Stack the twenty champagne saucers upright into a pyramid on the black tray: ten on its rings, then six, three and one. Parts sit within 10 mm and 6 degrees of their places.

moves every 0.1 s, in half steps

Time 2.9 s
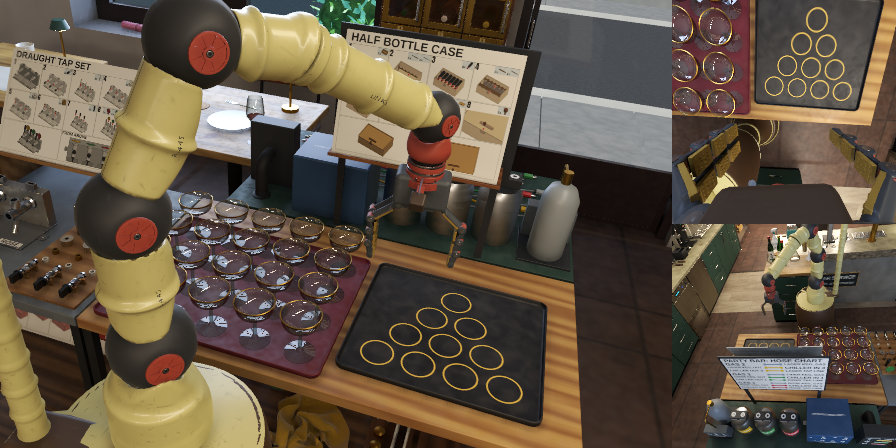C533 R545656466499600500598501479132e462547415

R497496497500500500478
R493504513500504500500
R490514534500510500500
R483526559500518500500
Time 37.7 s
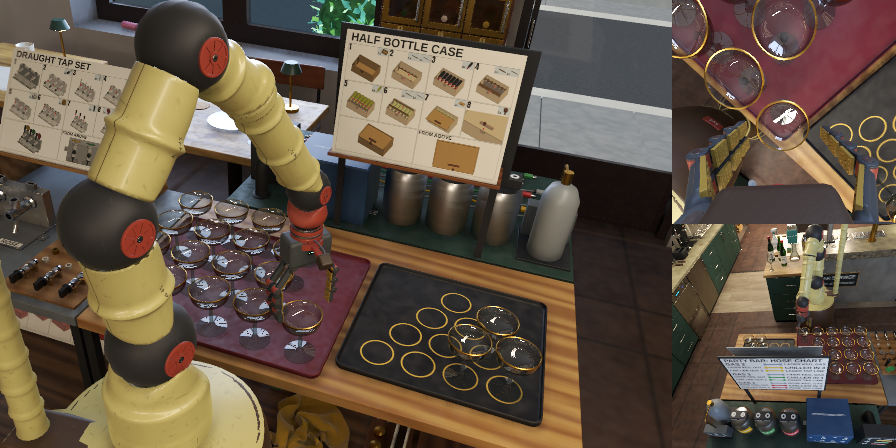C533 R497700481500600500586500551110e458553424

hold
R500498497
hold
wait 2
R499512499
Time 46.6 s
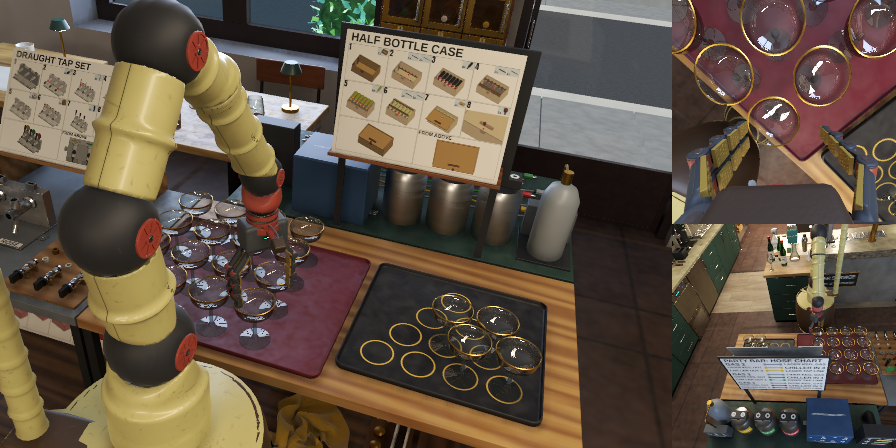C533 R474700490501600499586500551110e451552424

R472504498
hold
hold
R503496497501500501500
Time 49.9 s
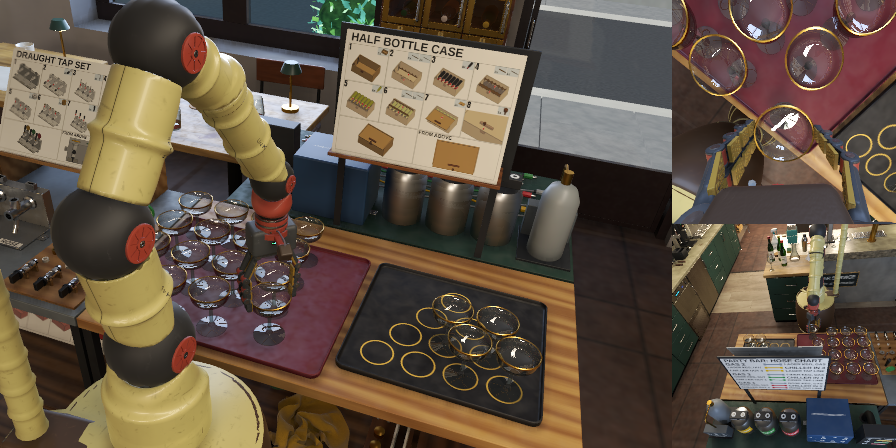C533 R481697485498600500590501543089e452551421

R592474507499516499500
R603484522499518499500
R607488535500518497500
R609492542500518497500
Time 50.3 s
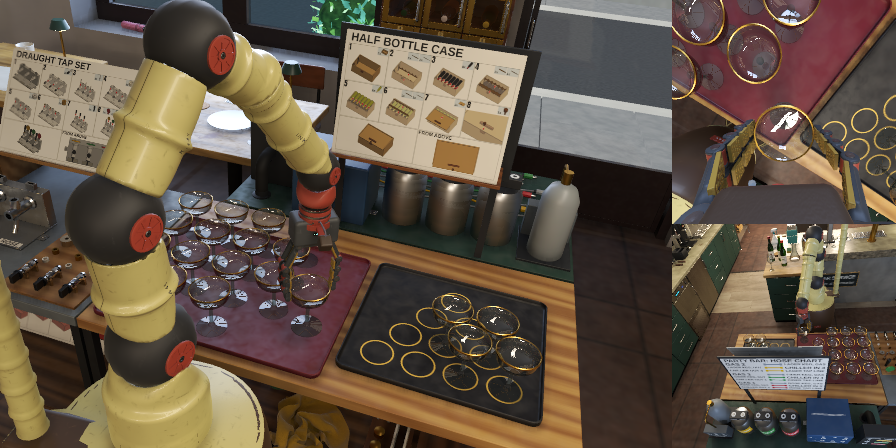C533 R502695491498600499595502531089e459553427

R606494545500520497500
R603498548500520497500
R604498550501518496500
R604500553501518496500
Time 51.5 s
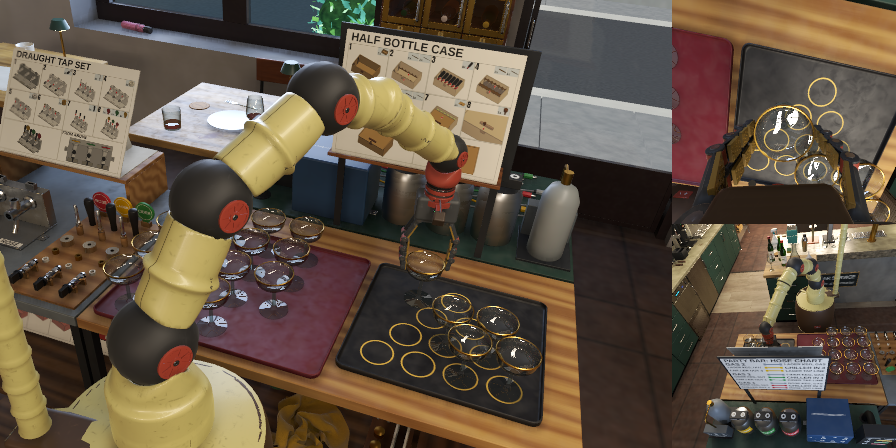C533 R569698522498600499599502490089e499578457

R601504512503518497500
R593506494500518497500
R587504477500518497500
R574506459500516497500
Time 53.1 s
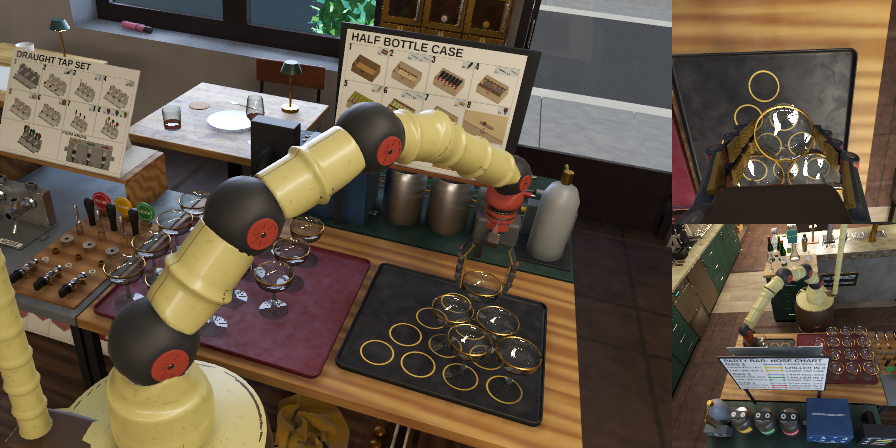C533 R598702510500600500595500469089e517591454

hold
hold
R496506493
R494516489
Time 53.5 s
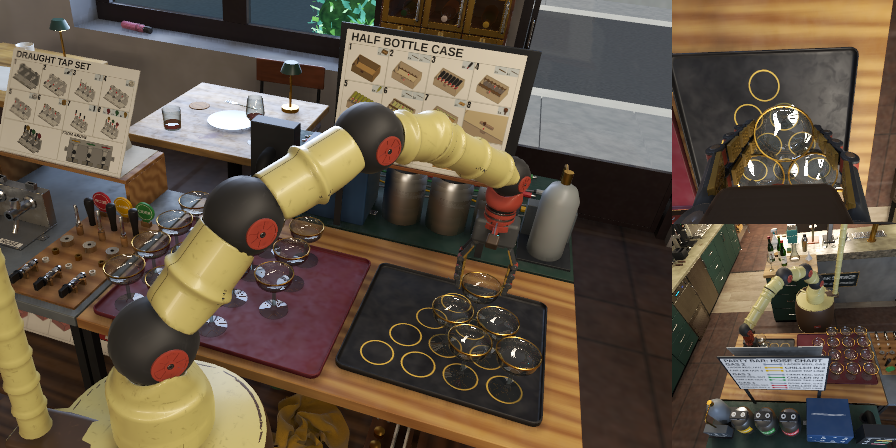C533 R597703510500600500595500469089e517591454

R493518488
R494512492
R497506494
R497502497
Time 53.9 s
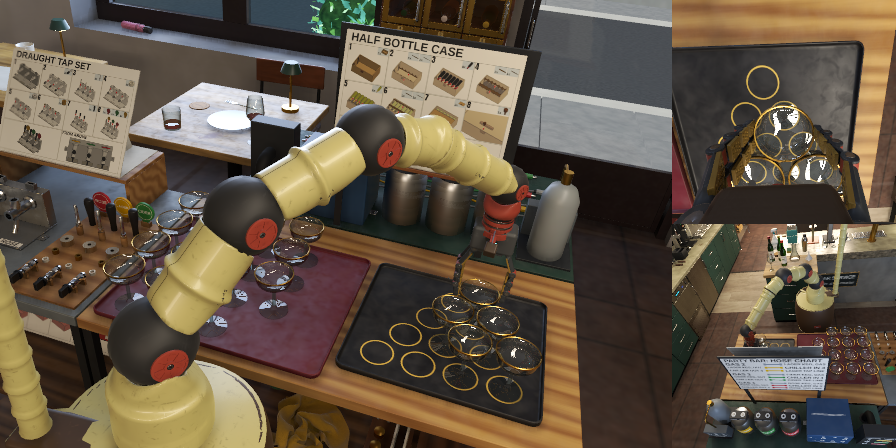C533 R597707508500600500595500469089e518592454

hold
hold
hold
R497496497
R497498497
hold
R497494497
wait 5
R497496500500500500514
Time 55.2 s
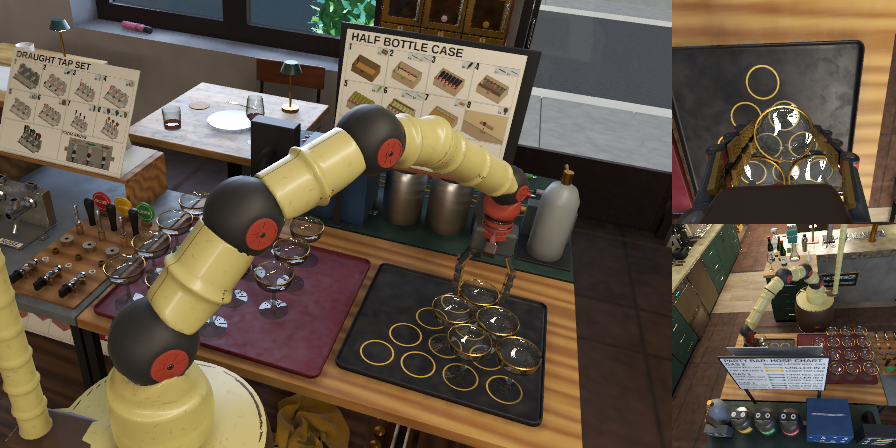C533 R597707508500600500595500469089e518592454

R497496500500500500511
hold
hold
hold
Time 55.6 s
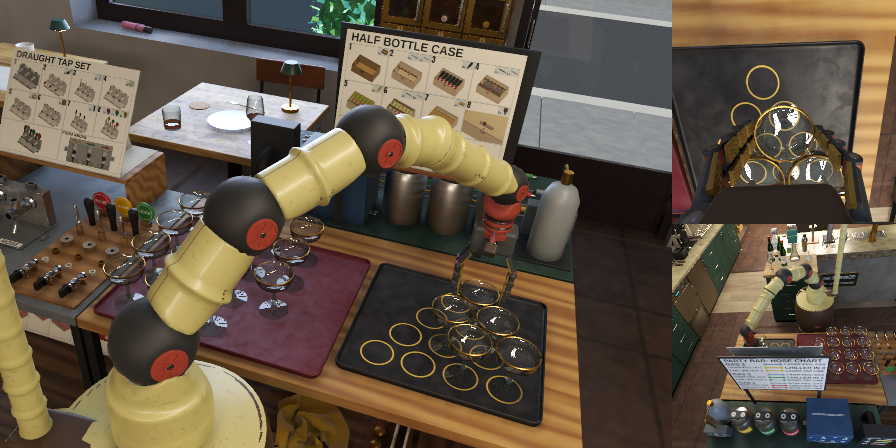C533 R597707508499600500595500469097e518592454

R497496497
hold
hold
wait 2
R493474504500506500500
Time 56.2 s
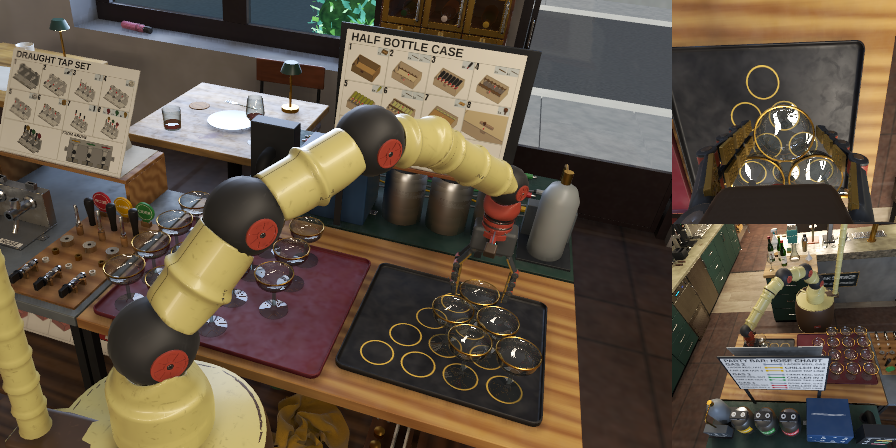C533 R597707508499600500595501468100e518592454

R486452512500510500510
R468444522500514500500
R446458531500516500500
R429468540500518500500
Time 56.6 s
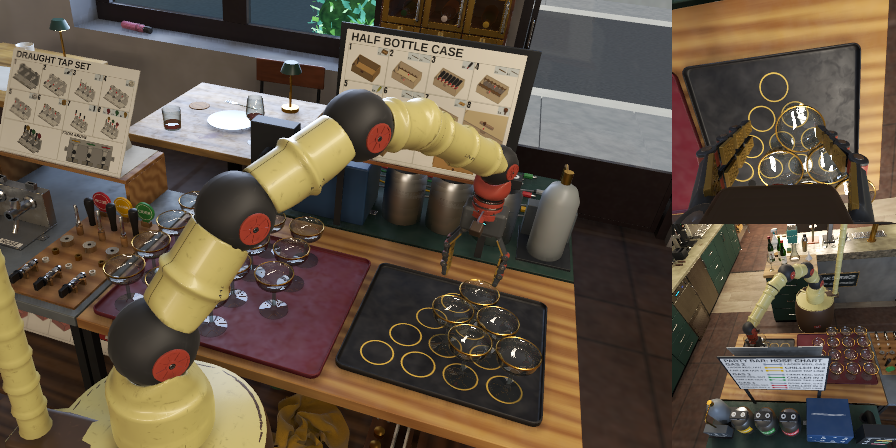C533 R589697514500600500591500458100e513587455

R418476546500520500500
R411482551500522500500
R407488553500522500500
R401494553500522503500
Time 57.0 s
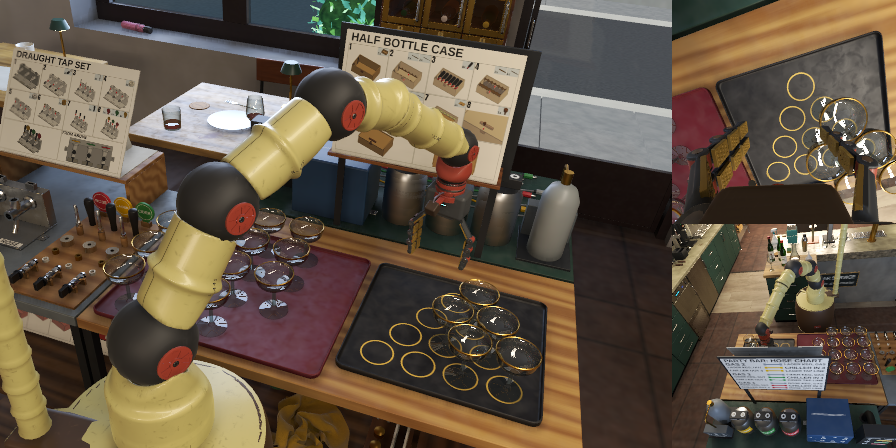C533 R570695525500600499583499444110e502581458

R400496554500522503500
R399496556501522501500
R399496556501520501500
R397498554501520501500
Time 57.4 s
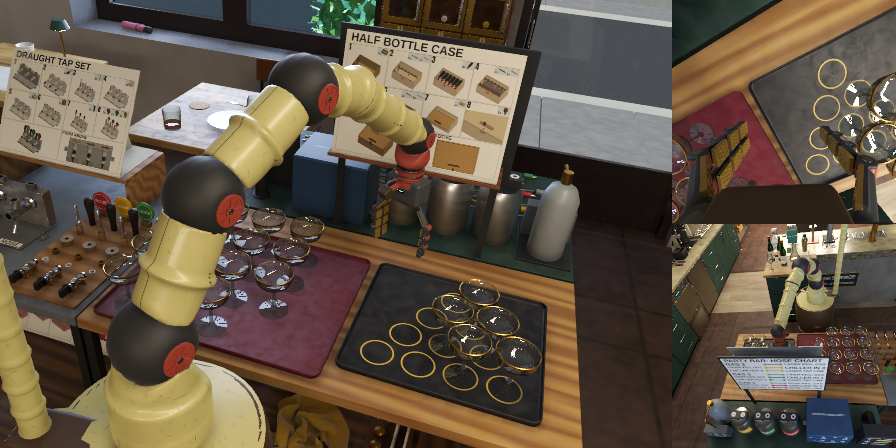C533 R549695537500600499573500431110e492577463

R399500556500522500500
R399502556500522500500
R400502554501522501500
R401502553501522501500
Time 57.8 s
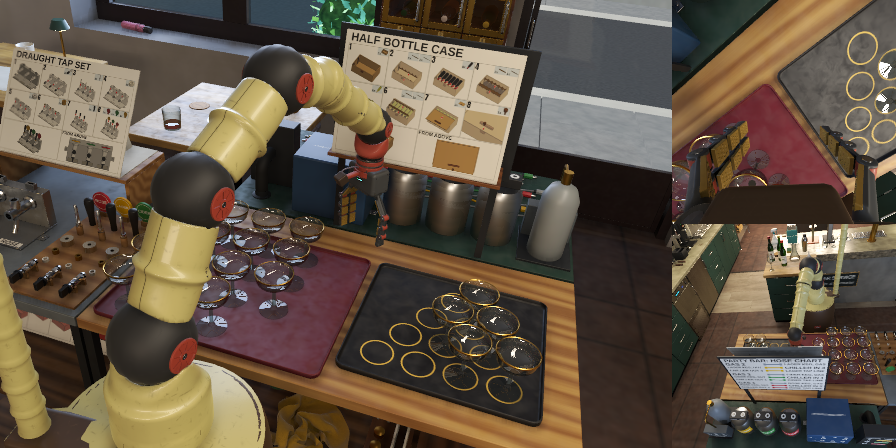C533 R530696547500600499562499421110e482576468

R401502553501520501500
R405504551501520501500
R410506550501520501500
R418508544501518501500
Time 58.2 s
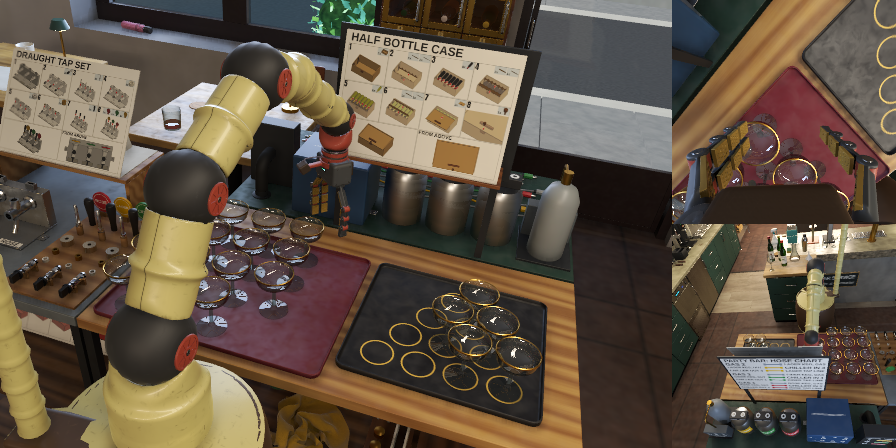C533 R508698560501600499547499412110e473577474

R425510539501516501500
R440508532501514501500
R454506523501510501500
R476504511501506501500
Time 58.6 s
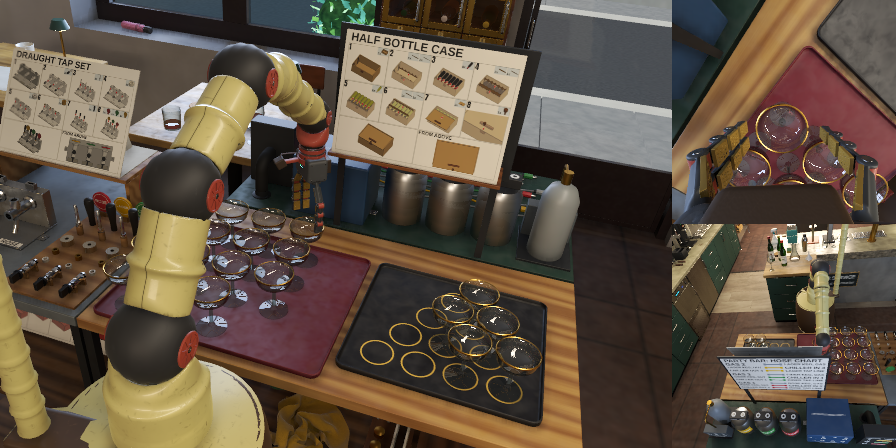C533 R496700566501600499539499408110e468580478

R493500502
hold
hold
hold
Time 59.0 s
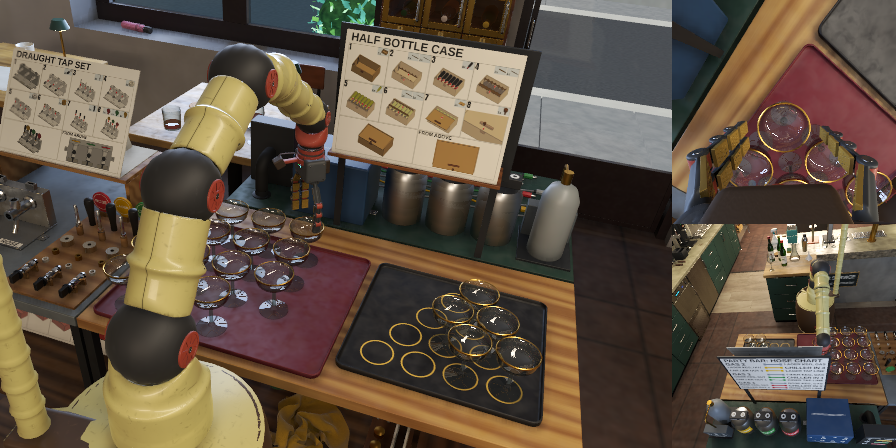C533 R496700567500600499538499408110e467580478

hold
R503498497
hold
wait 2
R499512499
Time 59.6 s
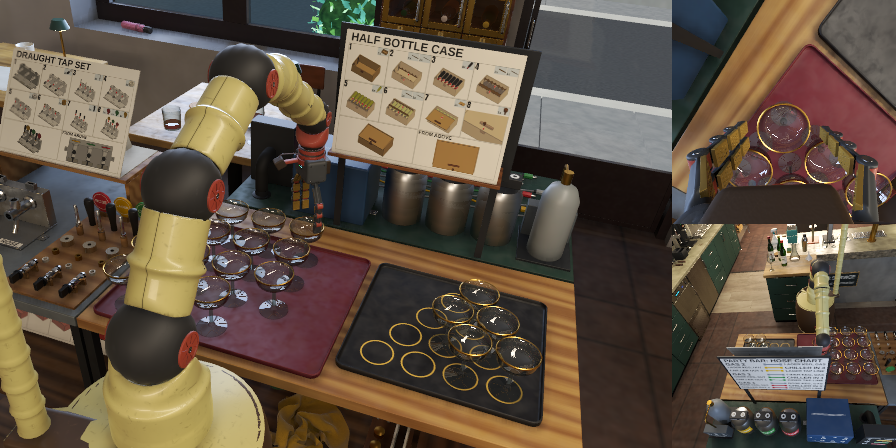C533 R496701566500600499538499408110e468580478

R497526497500500500490
R498528496
R500518497500500500479
R500510497
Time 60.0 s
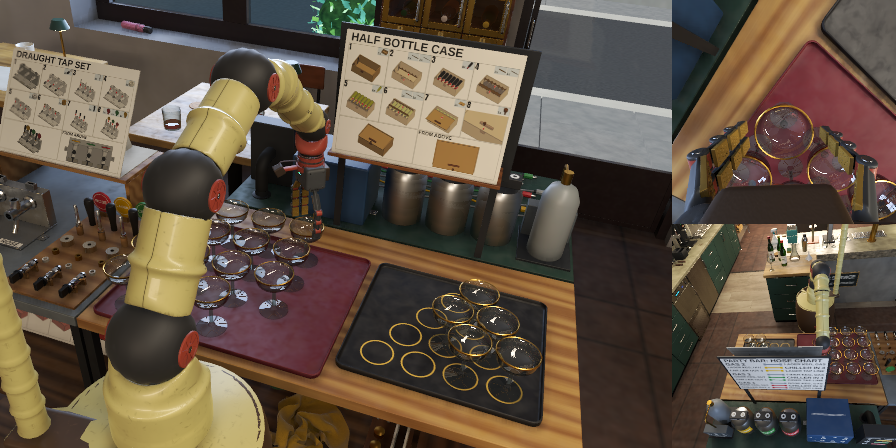C533 R496706566500600499538499408108e468582480

R498504496
hold
R500498497
hold
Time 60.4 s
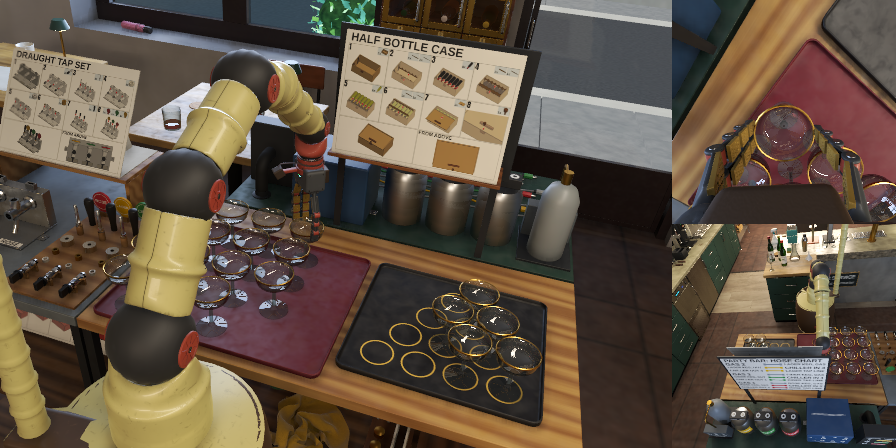C533 R496707566500600499538499408090e468583480

R501498499500500500494
hold
hold
R500498497
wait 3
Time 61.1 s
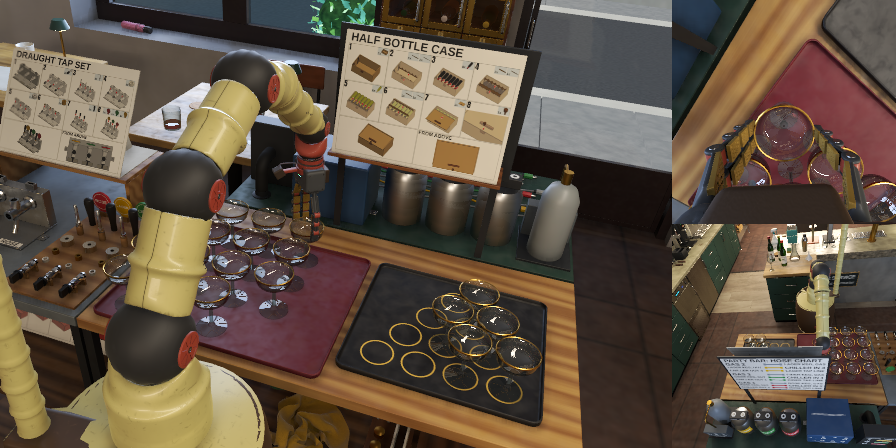C533 R496707566500600499538499408090e468583480

hold
hold
hold
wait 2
R516478498
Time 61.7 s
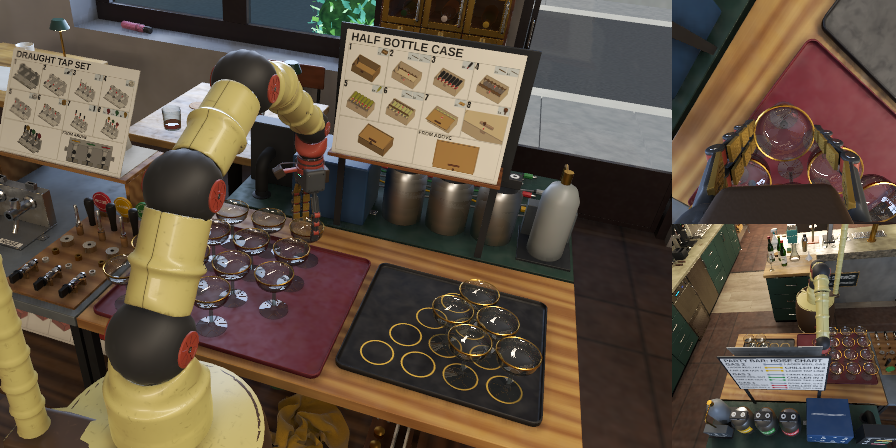C533 R496707566500600499538499408089e468583480

R532460495
R556446484
R571448465
R577456444
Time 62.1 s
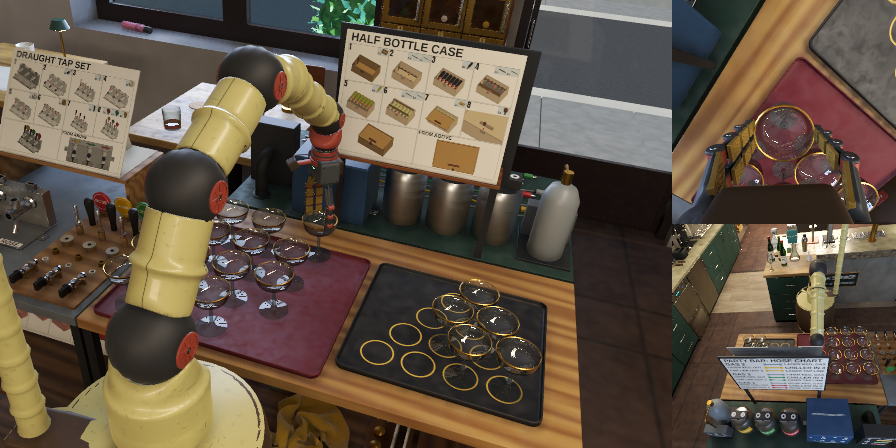C533 R506699563500600499538499408089e472579476

R577470424
R569486409500500500500
R562492402
R555496398
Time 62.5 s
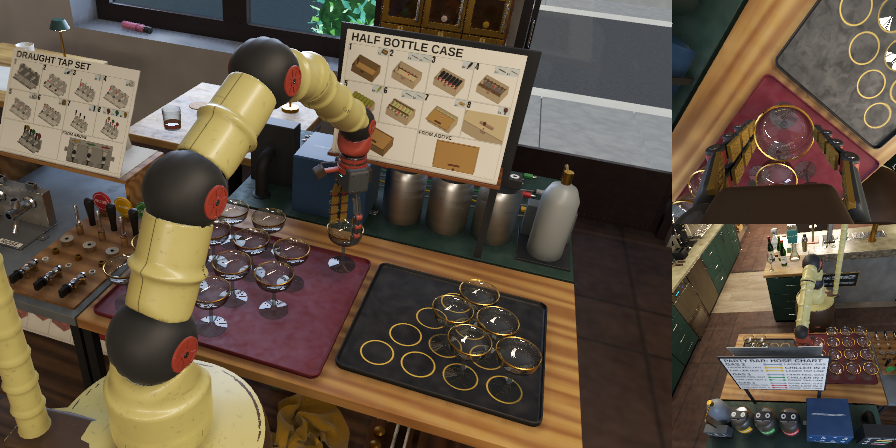C533 R520695548499600500538500408089e478573465

R550498396
R548500397
R546502395
R546502395
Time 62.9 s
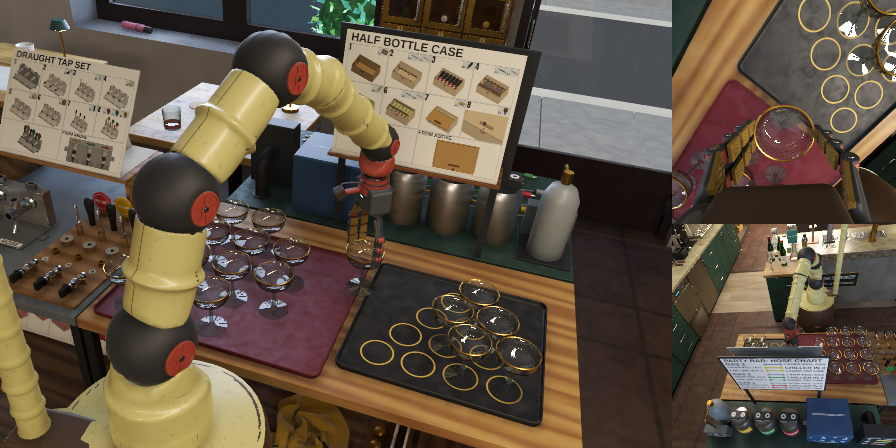C533 R532696524499600500538501408089e481567453

R545504394
R546502395
R546504395
R548506397
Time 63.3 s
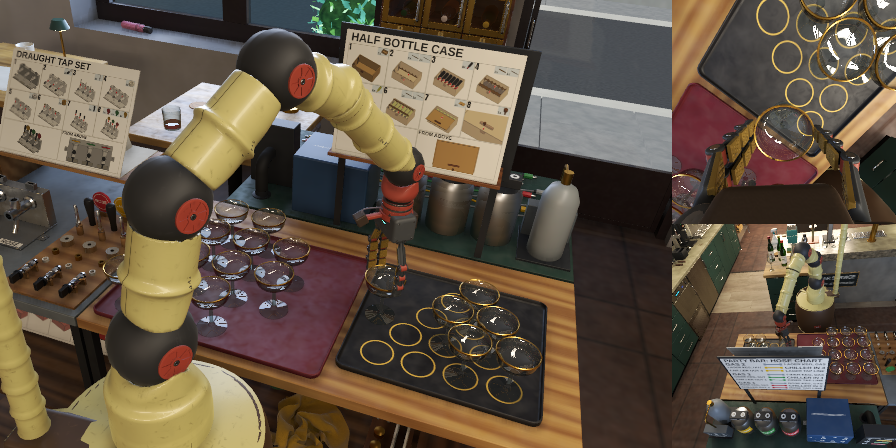C533 R541697505499600500538501408089e484564443

R549508398
R551508405
R548510414
R540510434
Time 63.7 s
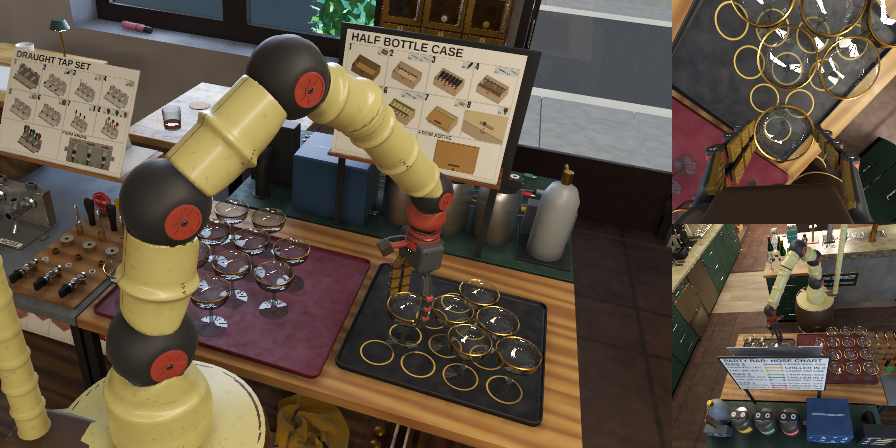C533 R554700482499600500538501408089e488564435

R528508455
R515502478
hold
hold
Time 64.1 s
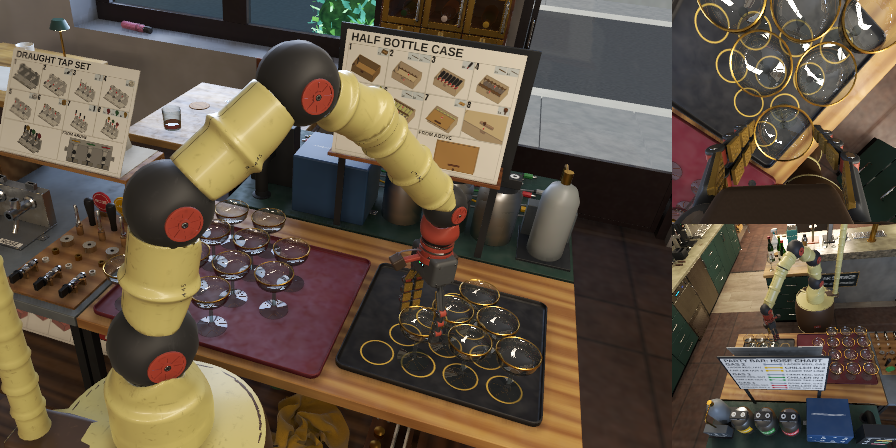C533 R558702476499600500538500408089e491564433

hold
hold
hold
hold
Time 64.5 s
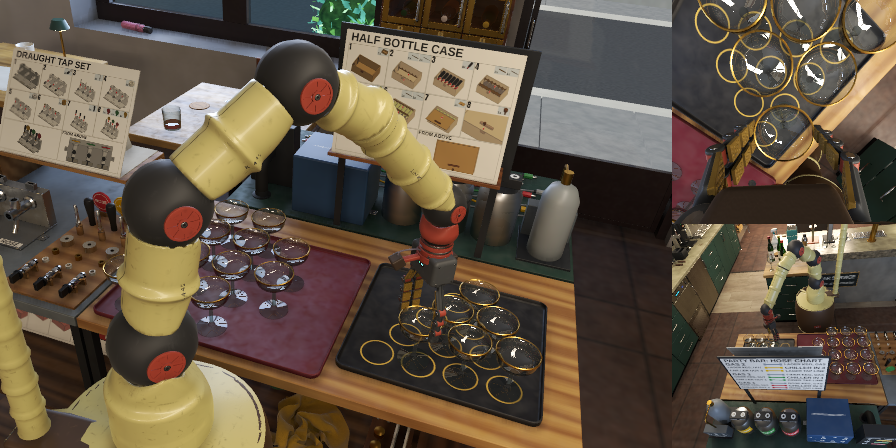C533 R558702476499600500538500408089e491564433

hold
hold
R503506500
R510518501
R513520501
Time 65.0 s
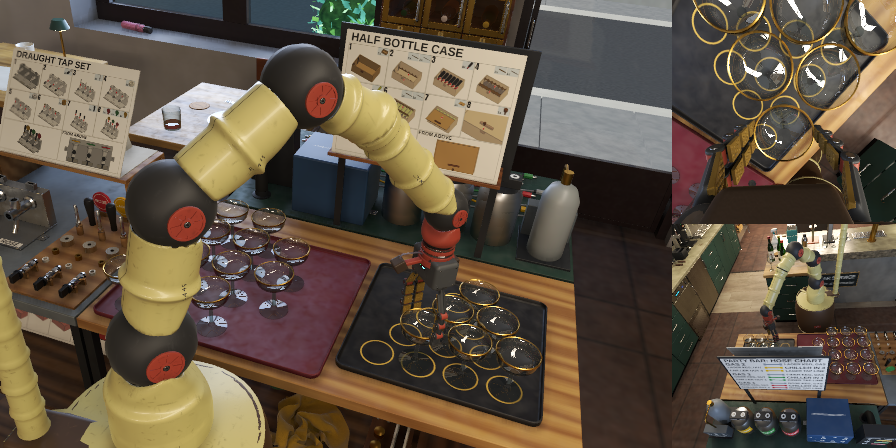C533 R560705477499600499538500408089e493566434

R508514500
R503506497
R497502497
hold
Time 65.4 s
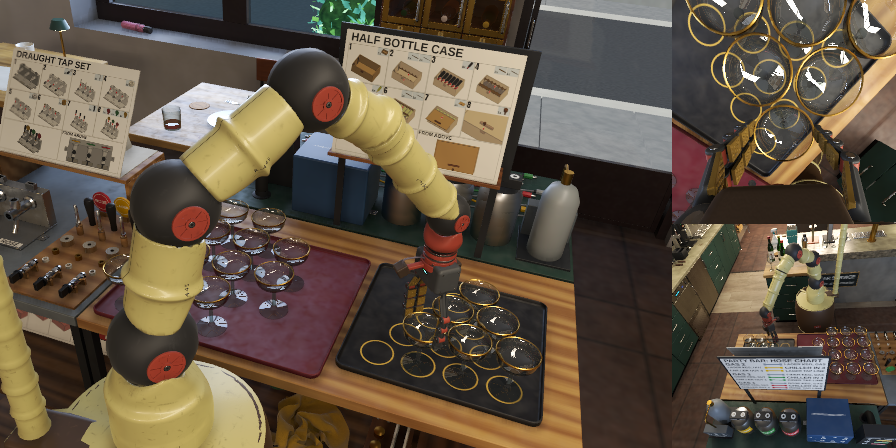C533 R561707477499600500538500408089e495567435

hold
hold
R497500497500500500514
R497500497500500500511
hold
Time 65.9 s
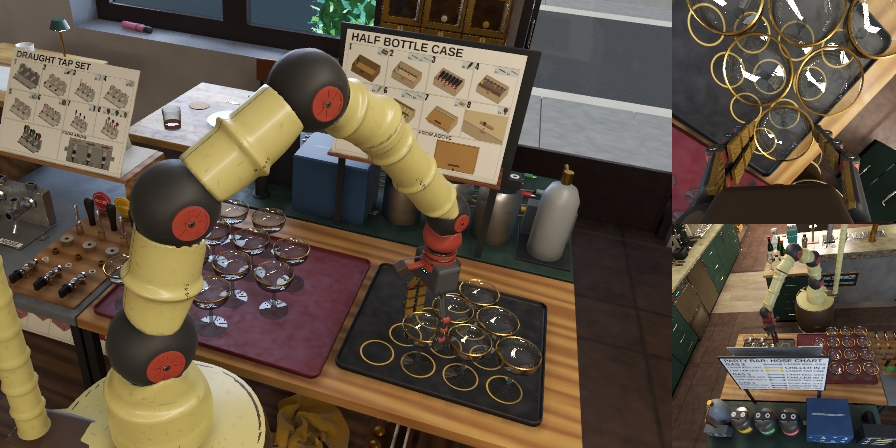C533 R561707477499600499538500408089e495567435

hold
hold
hold
hold
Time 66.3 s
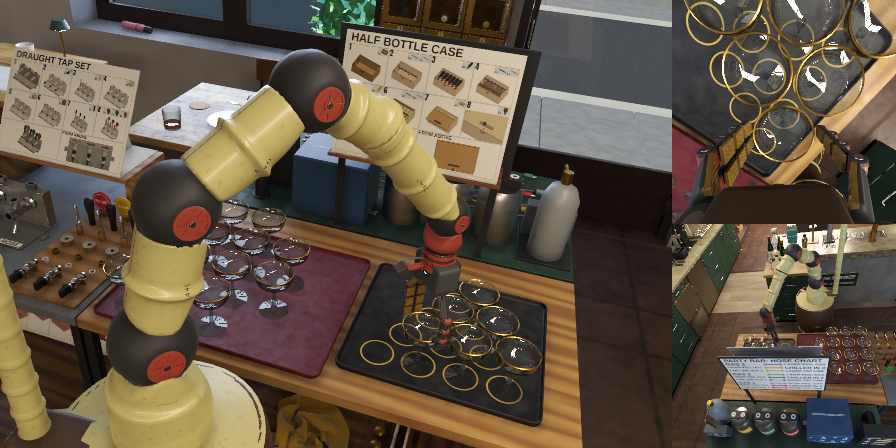C533 R561707477499600499538500408100e495568435

hold
hold
hold
R487478496500492500500
R477462495500482500510
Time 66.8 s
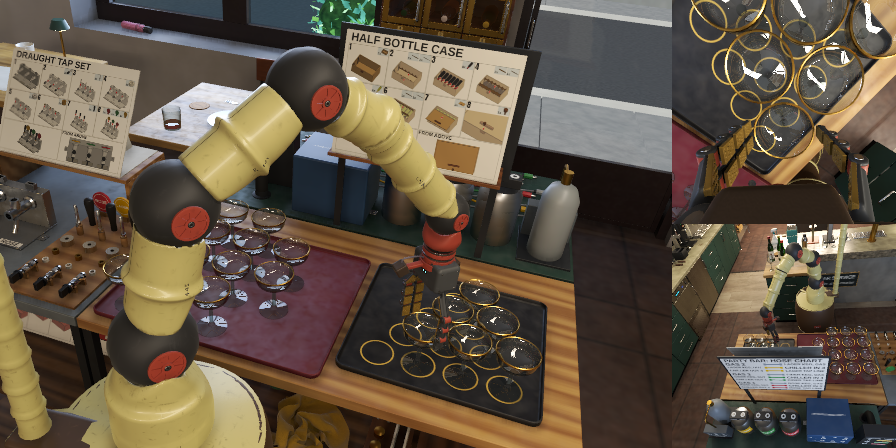C533 R560706476499600499540500409100e494567435

R465454500501474499500
R454458509500468500500
R444466519500466500500
R441476525500464500500
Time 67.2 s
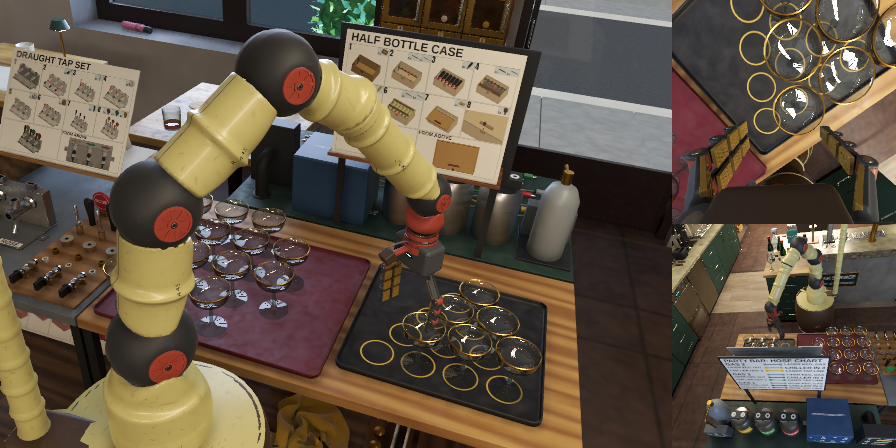C533 R549697479500600500562500422110e485561432

R436484528499462501500
R435486532499462501500
R430490533501462501500
R428494533501460501500
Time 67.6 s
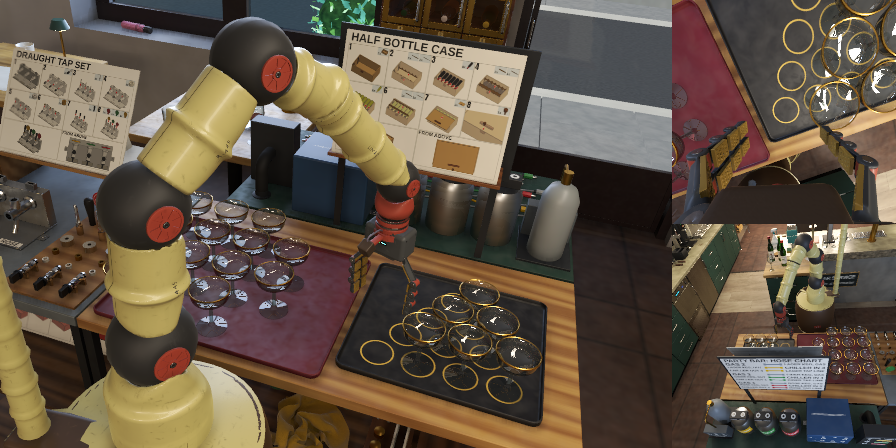C533 R536696486500600499582500443110e477558432

R428498533501460501500
R428498536501462501500
R428500536500462503500
R426500538500462503500
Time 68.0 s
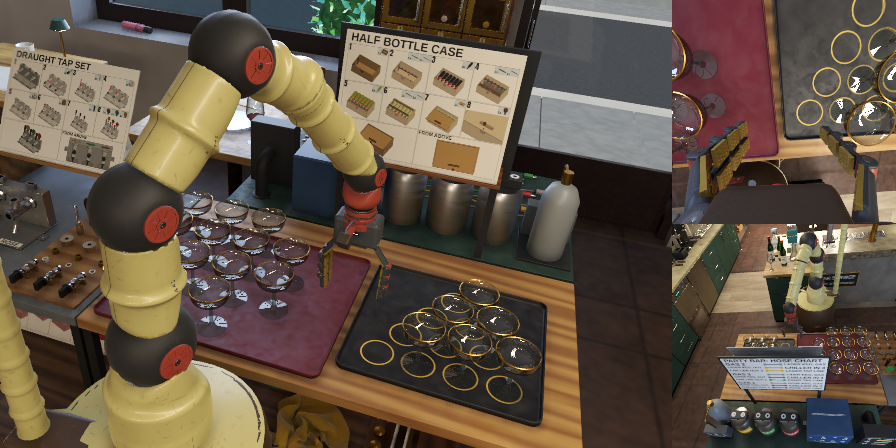C533 R520696494500600499595500469110e470557434

R425502536501462501500
R426502535501460501500
R429502535501460501500
R430502536501462501500
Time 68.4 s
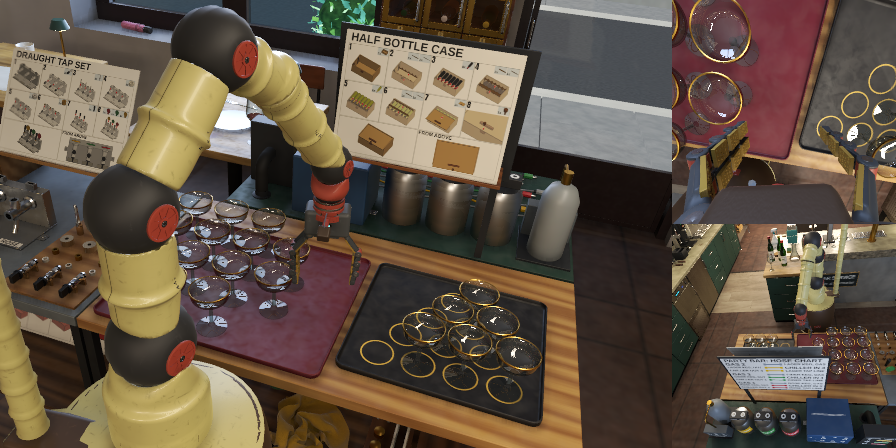C533 R507697500500600499600500494110e465556436

R430502536501462501500
R430502536501462501500
R433504533501462501500
R436506530500464503500
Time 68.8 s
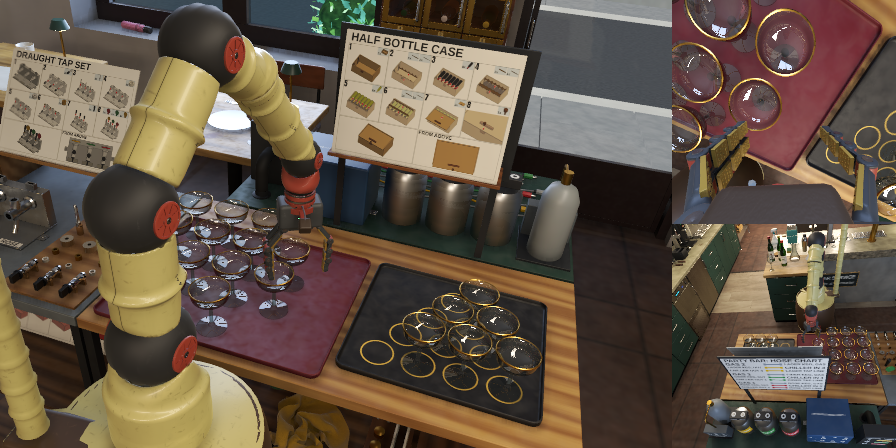C533 R491698509501600499597500526110e460557439

R440506529500466503500
R447506527501468501500
R454508523501472501500
R465506517501478501500
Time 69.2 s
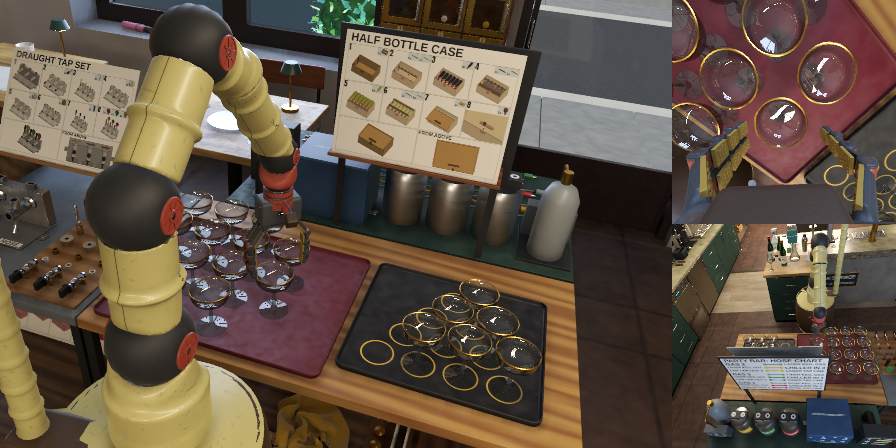C533 R480700515500600499589500546110e457558443

R480502509501488501500
hold
hold
R503498497
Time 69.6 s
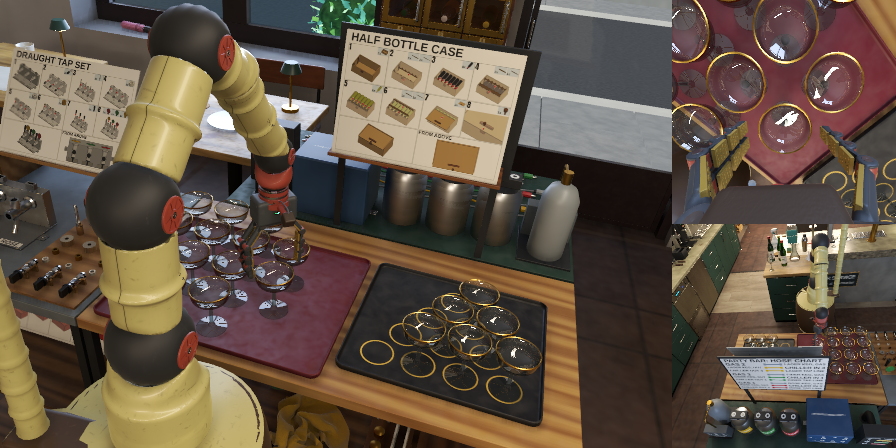C533 R478701515500600499587500549110e456558444

hold
hold
hold
R503498497
hold
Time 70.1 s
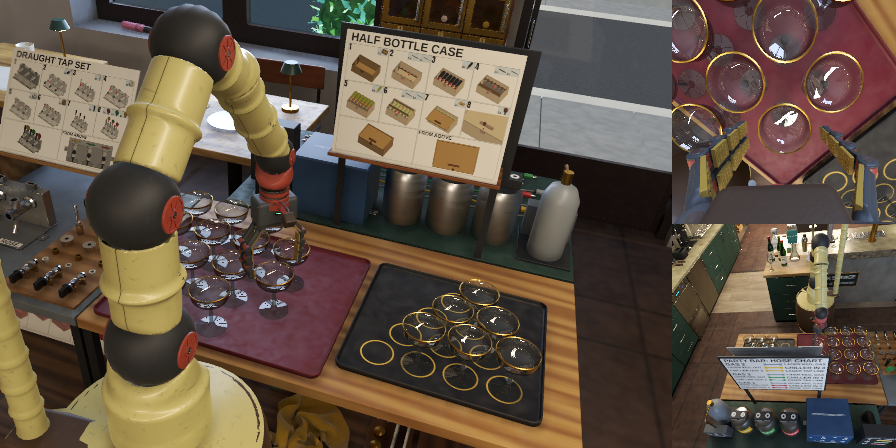C533 R478701515500600499587500549110e456558444

hold
hold
R503512497
R504524496500500500490
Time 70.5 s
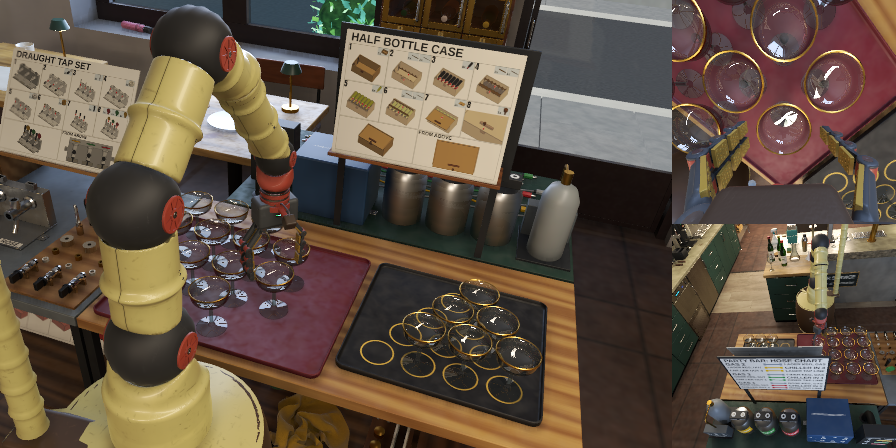C533 R479703515500600499587500549110e456559444

R504526496
R503516497500500500479
R501508496
R500502497
